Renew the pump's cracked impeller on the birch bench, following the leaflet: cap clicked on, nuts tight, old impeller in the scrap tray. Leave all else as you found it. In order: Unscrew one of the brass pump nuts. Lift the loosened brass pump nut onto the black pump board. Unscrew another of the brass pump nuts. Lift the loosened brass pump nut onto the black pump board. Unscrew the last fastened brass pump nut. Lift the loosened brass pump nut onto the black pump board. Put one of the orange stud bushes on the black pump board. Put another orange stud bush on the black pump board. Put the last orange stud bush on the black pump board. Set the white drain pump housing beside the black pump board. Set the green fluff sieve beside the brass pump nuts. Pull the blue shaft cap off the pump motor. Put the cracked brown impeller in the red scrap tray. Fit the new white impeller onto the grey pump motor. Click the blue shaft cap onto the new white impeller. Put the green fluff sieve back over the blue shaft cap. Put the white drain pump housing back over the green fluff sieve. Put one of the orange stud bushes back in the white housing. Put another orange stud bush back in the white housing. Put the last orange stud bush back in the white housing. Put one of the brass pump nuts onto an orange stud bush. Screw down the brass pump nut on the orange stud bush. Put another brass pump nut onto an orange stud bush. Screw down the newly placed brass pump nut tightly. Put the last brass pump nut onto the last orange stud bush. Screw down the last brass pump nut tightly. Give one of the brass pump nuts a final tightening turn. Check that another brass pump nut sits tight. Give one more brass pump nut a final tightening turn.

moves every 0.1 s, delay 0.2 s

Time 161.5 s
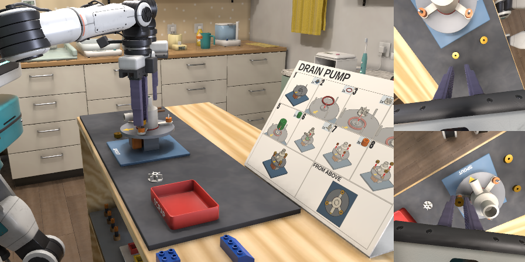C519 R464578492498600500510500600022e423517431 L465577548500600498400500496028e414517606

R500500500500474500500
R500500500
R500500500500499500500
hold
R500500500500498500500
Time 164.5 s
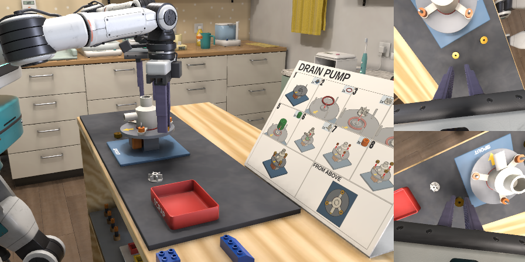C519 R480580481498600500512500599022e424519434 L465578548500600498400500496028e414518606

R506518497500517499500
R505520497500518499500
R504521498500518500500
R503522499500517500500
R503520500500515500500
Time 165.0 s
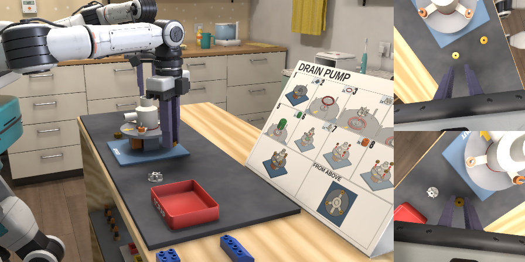C519 R483590479499600500545500590022e425523434 L465577548500600498400500496028e414518606

R502519499500513500500
R502516499500508500500
R501512499500504500500
R500507500
R500504500
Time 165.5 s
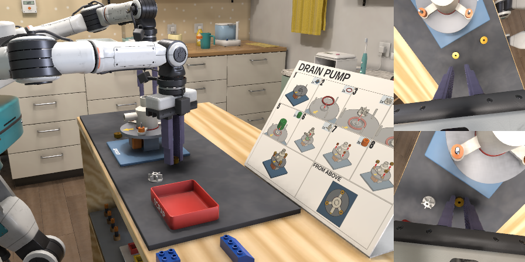C519 R485600479499600501564500577022e426528435 L465577548500600498400500496028e414518606

R500502500
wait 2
R499500500500500500515
R499500500500500500511
R500500500
hold
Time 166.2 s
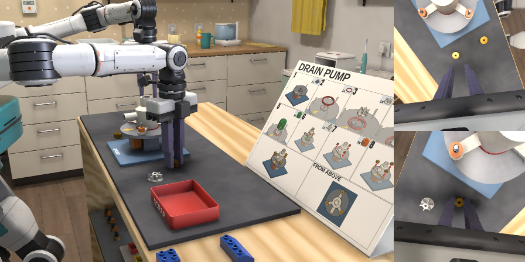C519 R484602479499600501565500576022e426529435 L465577548500600498400500496028e414518606

hold
hold
R500499500
R500498500
R500495500500501500500
R500492500
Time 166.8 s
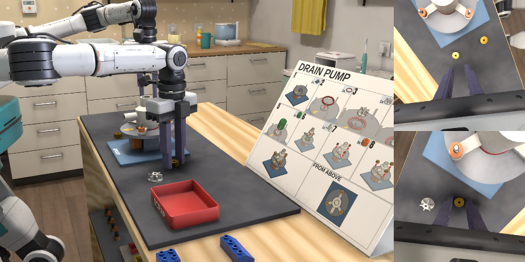C519 R484602479499600501565500576033e426529435 L465577548500600498400500496028e414518606

R500487500500502500500
R500483500500503500500
R499480501500504500503
R497478502500506500500
R495477502500509500497
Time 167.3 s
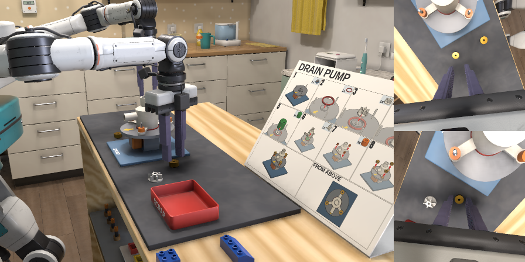C519 R484596480499600501567500574033e426527435 L465577548500600498400500496028e414518606

R493478502500511500500
R491478503500511500492
R490479503500511501500
R489480504500513501500
R486483507500514500500
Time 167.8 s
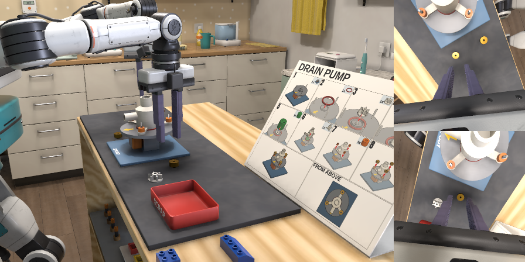C519 R481583481499600501579500562028e424520434 L465577548500600498400500496028e414518606

R484487510500514500500e495487496
R483492511500515500500
R482496513500515500500
R481498514500515501500
R481499515501515501500
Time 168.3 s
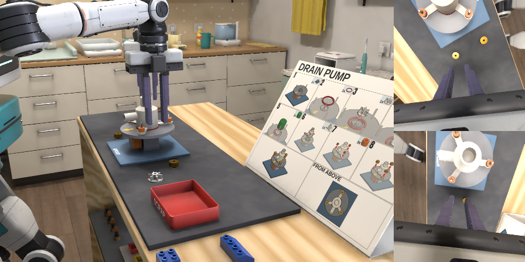C519 R473575486500600501592500539028e422514432 L465577548500600498400500496028e414517606

R482502514500514500500
R486508510500512500500
R493515505500507500500
R499517501500503501500
R500514500501502501500
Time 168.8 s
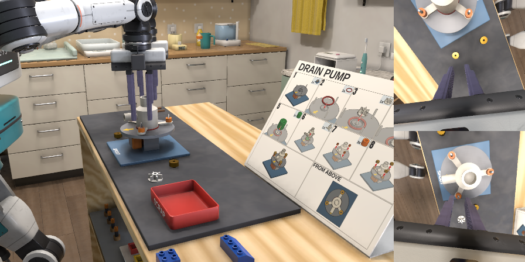C519 R464576494500600501599500512028e421512432 L465577548500600498400500496028e414517606

R500510500
R500506500
R500503500
R500502500
hold
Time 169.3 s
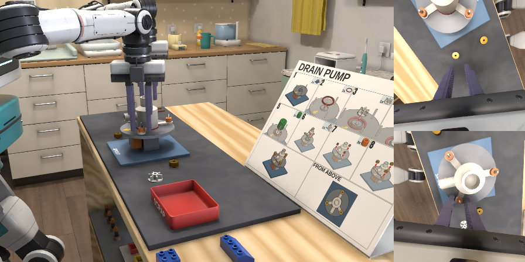C519 R463583494499600502600500509028e422515431 L465577548500600498400500496028e414517606

hold
hold
R500500500500500500496
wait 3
R500500500500500500496
hold
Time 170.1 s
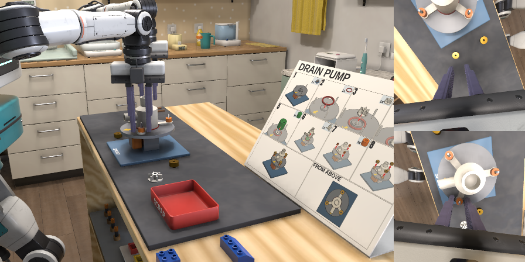C519 R463583494499600502600500509024e422515431 L465577548500600498400500496028e414517606

R500500500500500500496
hold
R500500500500500500496
hold
R500500500500500500496
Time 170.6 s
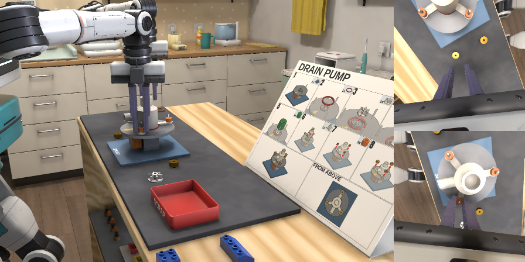C519 R463583494499600502600500509016e422515431 L465577548500600498400500496028e414517606

hold
R500499500
R500497500
R500494500
R499490500
R499486500
R500483499
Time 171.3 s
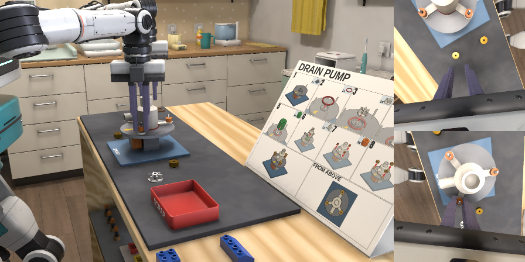C519 R463582494499600502600500509015e422515431 L465577548500600498400500496028e414517606

R503482499
R510484498500498499500
R516491497500496499500
R520499495500494500500
R522503494500494500500
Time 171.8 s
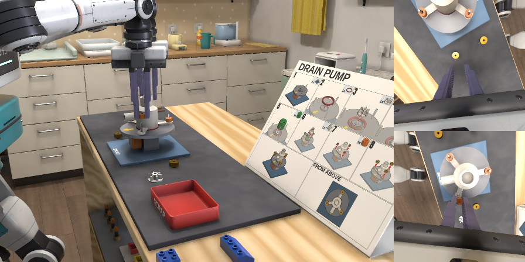C519 R465573493500600502599500510015e421512433 L465577548500600498400500496028e414517606

R523503495499494500500
R523503495499494499500
R523503495500494499500
R523503494500493499500
R523504494500493499500
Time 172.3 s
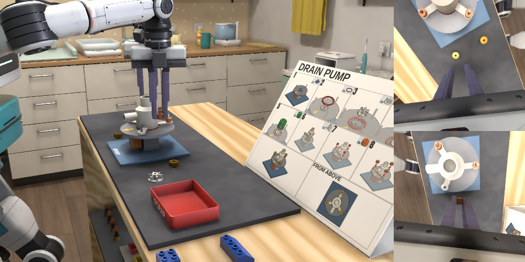C519 R477574491499600501598501521015e424514440 L465577548500600498400500496028e414517606

R521507495500494499500
R519511495500494500500
R517516496500493499500
R514519497499494499500
R511521497499495499500
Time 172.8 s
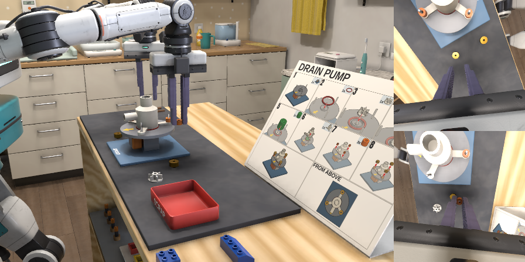C519 R489577487498600502594501534015e427519449 L465577548500600498400500496028e414517606

R508522499500495500500
R507522499500495500500
R507523500500495499500
R506522499500495499500
R505520499500496500500
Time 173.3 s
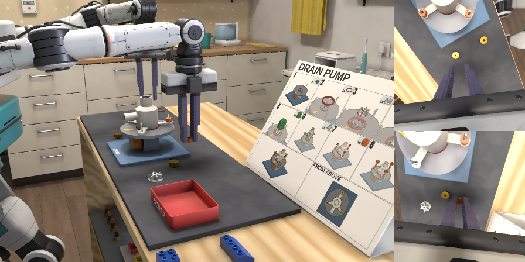C519 R495589486499600501590501544015e428526455 L465577548500600498400500496028e414517606

R504518500500497500500
R502515500
R501511499
R501506499
R500503500
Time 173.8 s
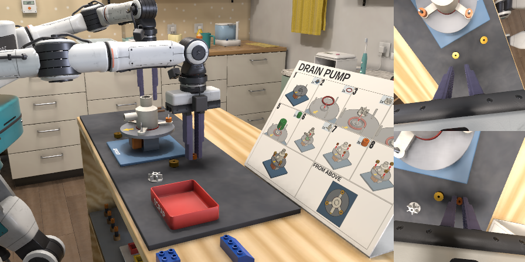C519 R497600486499600501587500550015e429532458 L465577548500600498400500496028e414517606

hold
R500500500
hold
hold
R500500500500500500514
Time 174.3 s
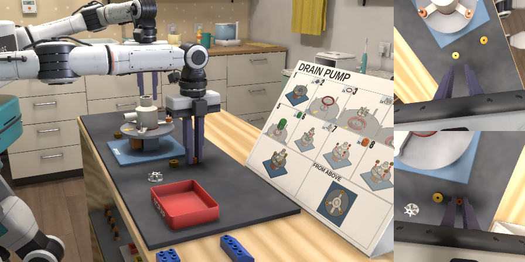C519 R497602485499600501587500549015e429533458 L465577548500600498400500496028e414517606

R500500500500500500513
hold
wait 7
R500499500
R500497500
R500493501
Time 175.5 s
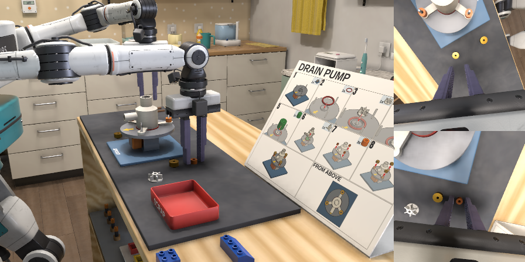C519 R497602485499600501587500549028e429533458 L465577548500600498400500496028e414517606

R500488501500501500500
R499483500
R498478499500502500500
R496476496500504500506 L500500499
R492475490500505500500 L499500497
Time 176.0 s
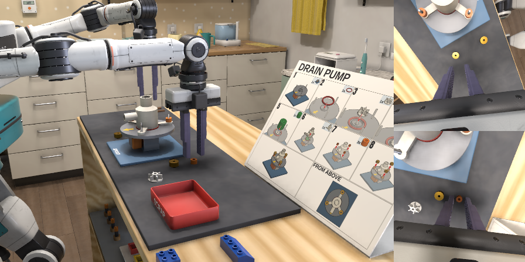C519 R497596486499600501587500549028e428531458 L465577548500600498400500496028e414517606

R488477485500506500500 L498500494
R486479482501506501500 L498499491
R484481481501506501503 L497498488
R483483480500507501500e491484468 L495497485
R481485480500507501500 L494496481
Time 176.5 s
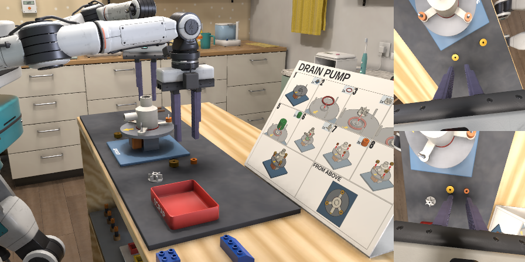C519 R492583480500600501592500540034e427522445 L464577545500600498400500496028e414517604

R478486482500506500500 L494496479
R476488482500506500504 L495497478
R476489484500506501500 L494496477
R474492485500505501500 L493496477
R472494486500505501500 L494497477
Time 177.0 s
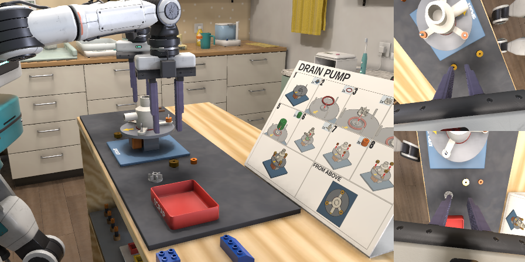C519 R481575469501600501596499528041e420515426 L462576535500600498400500496028e417515598

R471496486500505501500 L494497477
R471497486500504501500 L494497478
R471497486500504501503 L494501479
R472496487500505501500 L494507481
R473496487500505501500 L495512486
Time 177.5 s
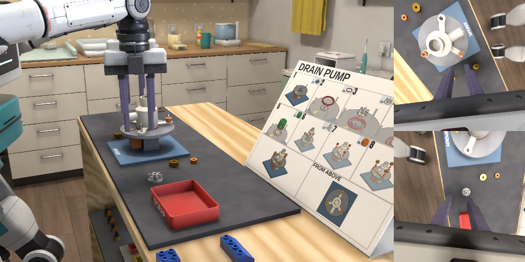C519 R465572461500600501598499519041e412514411 L458574522500600498400500496028e419514589

R476496488500504501500e482498483 L497516493
R480497490500503501500 L499517497e501506500
R484497492500503501500 L500515499
R488498494 L501511500
R492499496 L501508501
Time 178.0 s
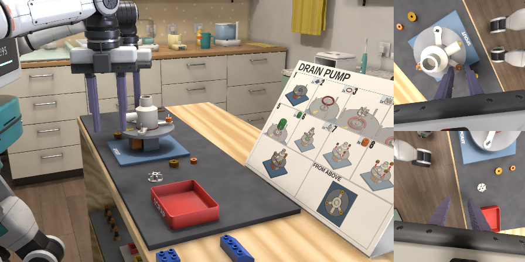C519 R452570455500600501599500511044e402513400 L456580516500600498400500496028e420516585

R496499498
R498500500500501500500 L500501500
hold
R500500500
hold
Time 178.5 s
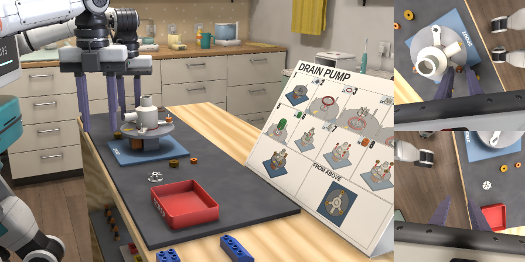C519 R448569453500600501600500508044e399514397 L456584516500600498400500496028e420518585

L500500500500500500496
hold
hold
L500500500500500500496
hold
L500500500500500500496
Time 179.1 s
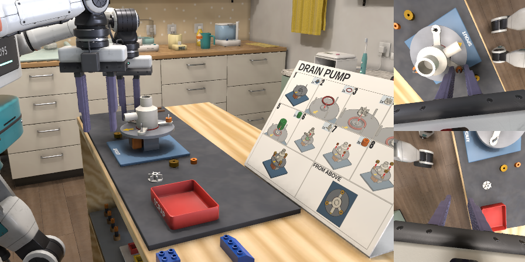C519 R448569453500600501600500508044e399514397 L456584516500600498400500496020e420518585

hold
L500500500500500500496
hold
L500500500500500500496
L500499500
L500497500
L500493500
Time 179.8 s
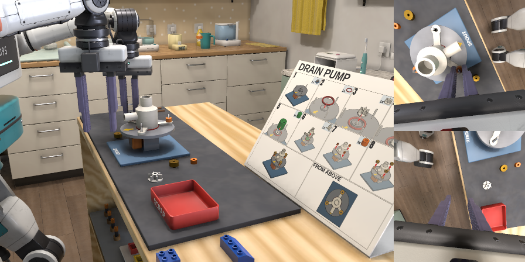C519 R448569453500600501600500508044e399514397 L456584516500600498400500496015e420518585

L500490500
L500486500
L500482500
L498482503
L494485509
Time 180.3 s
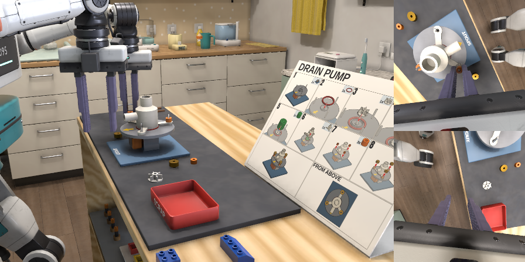C519 R448569453500600501600500508044e399514397 L456579516500600498400500496015e420516585

L490492515
L487500519
L486505520500500501500
L487506520
L487506520
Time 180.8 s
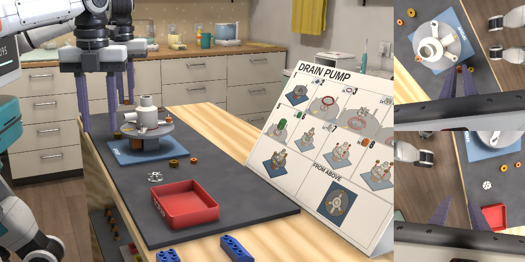C519 R448569453500600501600500508044e399514397 L452574522501600498400501496015e417513591

L486506521
L487507520
L488509519
L488513518e492503519
L489517516
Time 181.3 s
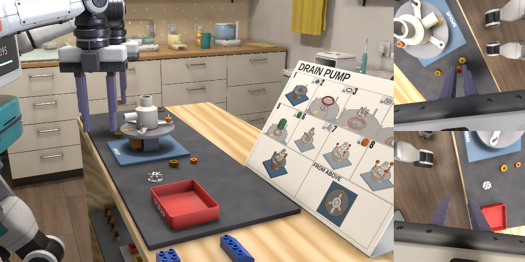C519 R448569453500600502600500508044e399514397 L445577533500600497400500496015e414515604

L492519512
L494522508
L496523505
L497524505
L498523505
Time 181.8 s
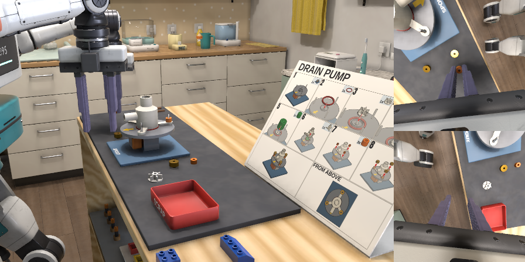C519 R448569453500600501600500508044e399514397 L440587541500600498400500496015e411519613

L497521504
L498518503
L499515502
L500511501
L500508501
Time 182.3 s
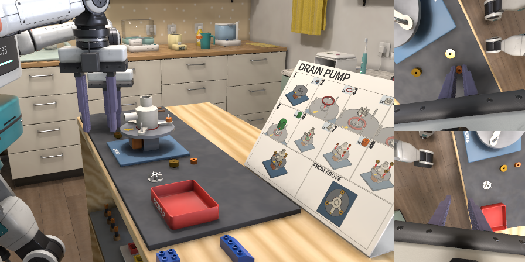C519 R448569453500600501600500508044e399514397 L438599543500600498400500496015e410525615

hold
L500501500
hold
hold
L500500500500500500514
L500500500500500500512
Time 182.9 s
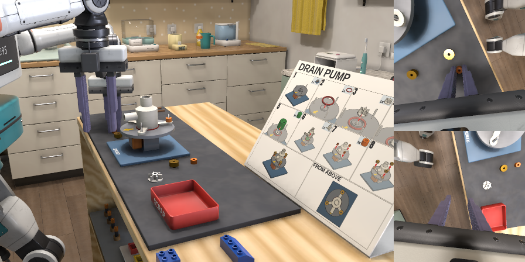C519 R448569453500600501600500508044e399514397 L438603543500600498400500496015e410527616

hold
hold
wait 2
L500499500
L500497501
L500493501
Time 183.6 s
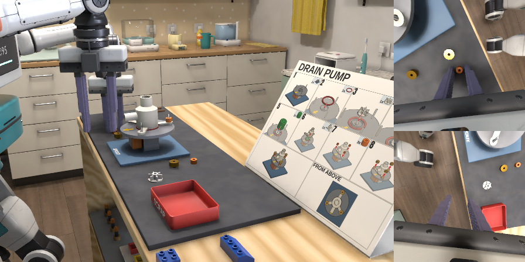C519 R448569453500600501600500508044e399514397 L438603543500600498400500496027e411527616

L500489500
L500484499
L502480499
L506479498500501500500e500487496
L512479496500503500500
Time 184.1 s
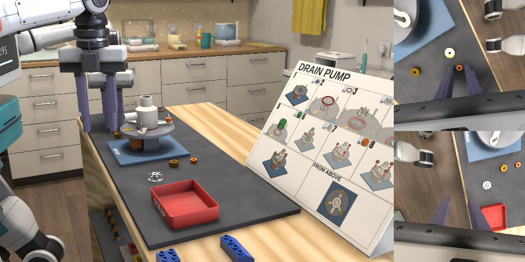C519 R448569453500600501600500508044e399514397 L438598543500600497400500496027e410525616

L517480494500505500500
L520482493500506500500
L521483493500505500500
L521482493500505500500
L521482492500506500500
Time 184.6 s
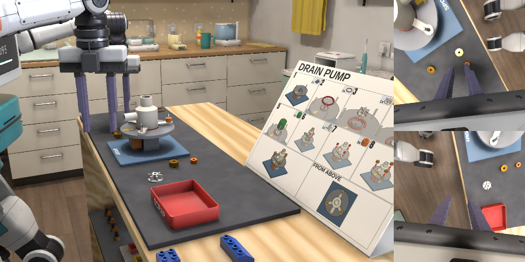C519 R448569453500600501600500508044e399513397 L445586541500600497400500502027e412519611

L521484491500506499500
L522487491500507499500
L524489490500508500500
L524492488500508500500
L524495487500508499500
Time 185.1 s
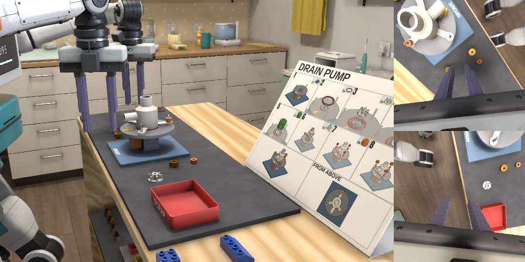C519 R448569453500600501600500508044e399513397 L457577536499600497401500514027e415517602

L524496487501508499500
L524495487500509499500
L524496485500509499500
L523498483500508499500
L520499480500507499500
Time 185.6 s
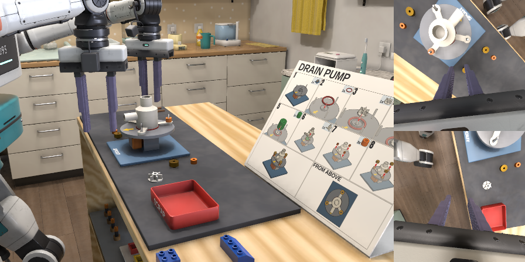C519 R448569453500600501600500508044e399513397 L470574529498600498405499530027e420516587

L516500478500506499500
L513503477500505499500
L512505476500505499500
L510509480500504499500
L505516488
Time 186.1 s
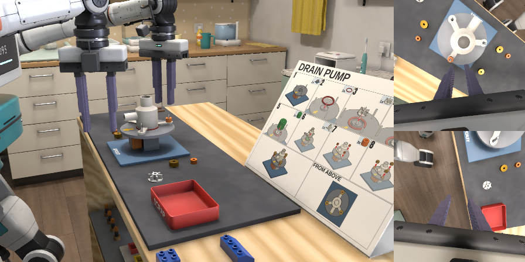C519 R448569453500600501600500508044e399513397 L479573518498600498409499542027e421518566

L502519495
L501517499
L500512499
L499508500
L500505501
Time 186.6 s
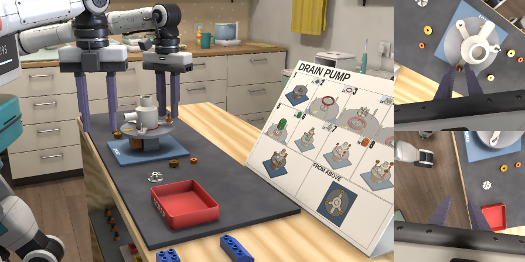C519 R448569453500600501600500508044e399513397 L482581512498600498411500546027e420523557

hold
L500500500
hold
hold
L500499500500501500496
hold
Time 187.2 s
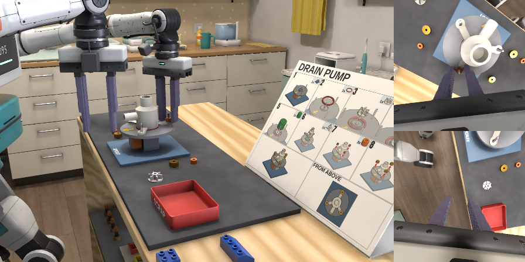C519 R448569453500600501600500508044e399513397 L481584512499600498411500546027e421524559

hold
hold
hold
hold
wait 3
L500500500500500500496
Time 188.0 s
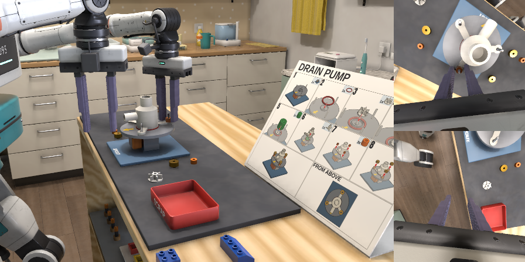C519 R448569453500600501600500508044e399513397 L481584512499600498411500546023e421524559

hold
L500500500500500500496
hold
L500500500500500500496
hold
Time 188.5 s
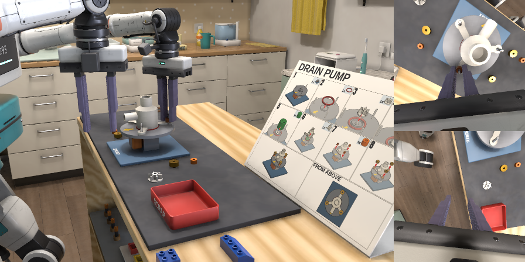C519 R448569453500600501600500508044e399513397 L481584512499600498411500546016e421524559

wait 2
L501498500
L501494500
L500489500
L499485500
L500482500
L500483504
L499487513
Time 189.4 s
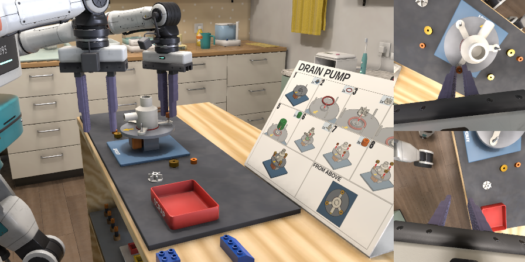C519 R448569453500600501600500508044e399513397 L482579512499600498411500546016e420522557

L499493521
L498500525
L497504526
L497505526
L498505526
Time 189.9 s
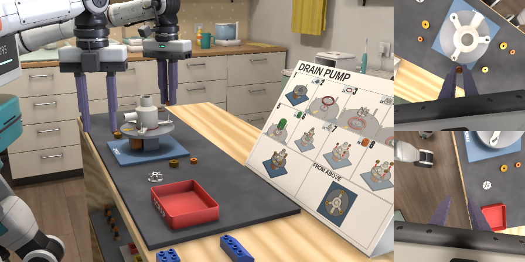C519 R448569453500600501600500508044e399513397 L481574520499600498411500546016e421518566

L498504526
L498505525
L498509524
L498513522
L498516519
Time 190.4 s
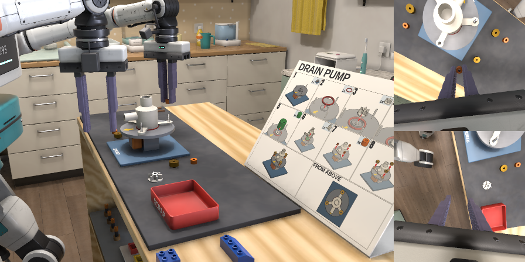C519 R448569453500600502600500508044e399513397 L480576534499600498411500546016e421519583

L499519515
L500522511
L500525509
L501526508
L501524507
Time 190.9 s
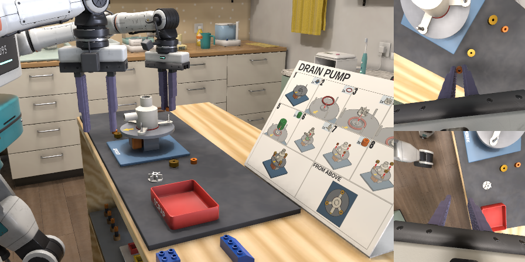C519 R448569453500600501600500508044e399513397 L479586544499600498411500546016e420524593

L501522506
L500519505
L500515502
L500511501
L500507500
